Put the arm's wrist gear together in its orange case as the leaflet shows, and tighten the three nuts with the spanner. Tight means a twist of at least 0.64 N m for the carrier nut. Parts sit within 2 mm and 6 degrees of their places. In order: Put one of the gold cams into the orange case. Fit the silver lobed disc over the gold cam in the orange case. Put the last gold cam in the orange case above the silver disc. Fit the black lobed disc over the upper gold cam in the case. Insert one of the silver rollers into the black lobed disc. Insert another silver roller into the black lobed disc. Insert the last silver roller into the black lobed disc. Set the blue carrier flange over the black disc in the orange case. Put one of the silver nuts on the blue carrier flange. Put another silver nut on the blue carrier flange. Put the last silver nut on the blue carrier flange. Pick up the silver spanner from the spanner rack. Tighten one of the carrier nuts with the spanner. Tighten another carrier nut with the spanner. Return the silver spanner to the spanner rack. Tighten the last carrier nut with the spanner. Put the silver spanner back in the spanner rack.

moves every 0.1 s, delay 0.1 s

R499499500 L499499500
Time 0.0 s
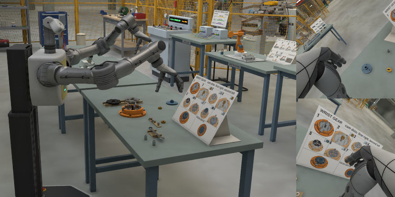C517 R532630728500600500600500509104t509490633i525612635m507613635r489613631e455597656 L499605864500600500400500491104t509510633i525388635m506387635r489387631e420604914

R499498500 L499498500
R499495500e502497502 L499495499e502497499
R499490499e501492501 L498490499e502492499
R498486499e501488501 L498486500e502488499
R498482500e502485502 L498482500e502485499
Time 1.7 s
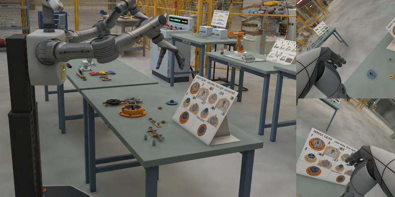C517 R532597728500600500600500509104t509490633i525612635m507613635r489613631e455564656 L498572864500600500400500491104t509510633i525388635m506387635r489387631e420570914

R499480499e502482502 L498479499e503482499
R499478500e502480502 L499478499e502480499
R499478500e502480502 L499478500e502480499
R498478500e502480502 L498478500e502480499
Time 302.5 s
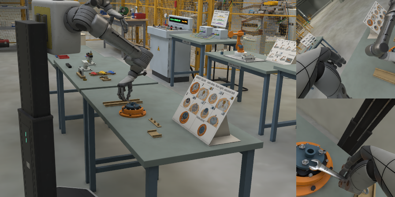C517 R469673826502600491416497446008t516538634i526562635m507563635r489547560e495596766 L450573895500600500402500522104t509510633i525388635m506387635r489387631e349559921

R499499498500499499500t494520493
R500499497499498498500t494520493
R501500498501499499500t494520492
R501500498505500502500t494520492
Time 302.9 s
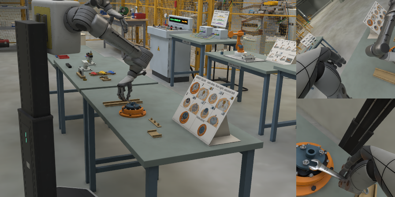C517 R470673826504600491417498444008t516538634i526562635m507563635r489547560e495595766 L450573895500600500402500522104t509510633i525388635m506387635r489387631e349559921

R501500496508500505500t494520493
R502499495510500506500t494520493
R501499496508500505500t494520493
Rt494520493
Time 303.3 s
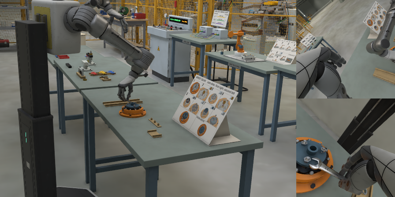C517 R470673825497600503417499444008t516538634i526562635m507563635r489547560e497597759 L450573895500600500402500522104t509510633i525388635m506387635r489387631e349559921

R498498500499500500500t494520492m500492496
R497497502496500498500t494520492
R498498502496500497500t494520493
R499498500t494520493
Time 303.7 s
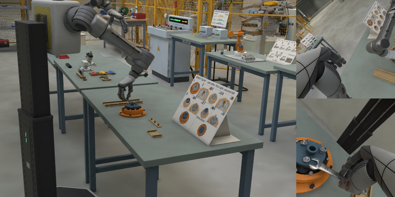C517 R469673826499600499417498444008t516538634i526562635m508563635r489547560e496596762 L450573895500600500402500522104t509510633i525388635m506387635r489387631e349559921

Rt494520493
R500499497t494520493m499493497
Rt494520493
Rt494520493
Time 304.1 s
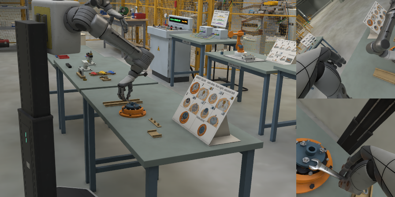C517 R469672826499600499417499444008t516538634i526561635m507563635r489547560e496596762 L450573895500600501402500522104t509510633i525388635m506387635r489387631e349559921

R499499499499500500500t494520493
R499499499497501498500t494520493
R499500499496502496500t494520493
Rt494520493
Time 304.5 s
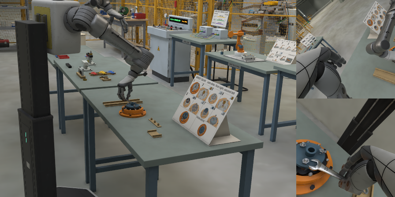C517 R469673826502600495416499446008t516538634i526562635m507563635r489547560e496596763 L450573895500600500402500522104t509510633i525388635m506387635r489387631e349559921

R500499498t494520493
R502499497500500500500t494520493
R503499496t494520493
R505499494t494520493
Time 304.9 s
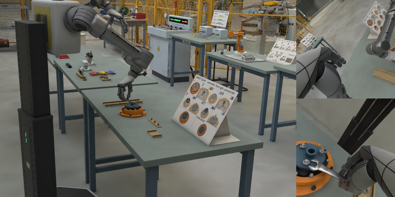C517 R470673825502600494416499446008t516538634i526562635m507563635r489547560e496596763 L450573895500600500402500522104t509510633i525388635m506387635r489387631e349559921

R506499493t494520493
R506499494t494520493
R506499496500502500500t494520493
R507499500500508500500t494520493
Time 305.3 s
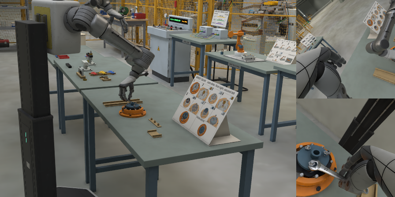C517 R473673823502600494415499447008t516538634i526562635m507563635r489547560e497595761 L450573895500600500402500522104t509510633i525388635m506387635r489387631e349559921

R509499504500514500500t494520493
R512499506500519500500t494520493i498491497
R515499506500523500500t494520493
R519499506500527500500t494520493
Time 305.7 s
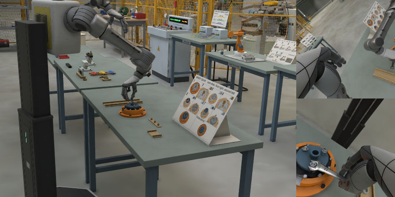C517 R478673826500600493404498471008t516538634i526562636m507563635r489547560e498596758 L450573895500600500402500522104t509510633i525388635m506387635r489387631e349559921

R521499504501529500500t494520492m499492496
R522499502501530500500t494520493e505500480
R522499499501530500500t494520493
R521499497501529500500t494519493
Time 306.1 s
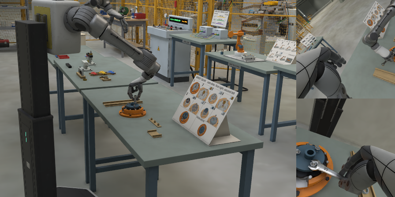C517 R487673828497600494401498515008t516538634i526562636m507563635r489547560e500596749 L450573895500600500402500522104t509510633i525388635m506387635r489387631e348558921

R521499495501529500500t494520493
R521499492501530499500t494520493
R520500489500530499500t494520493
R519500487500530500500t494520493
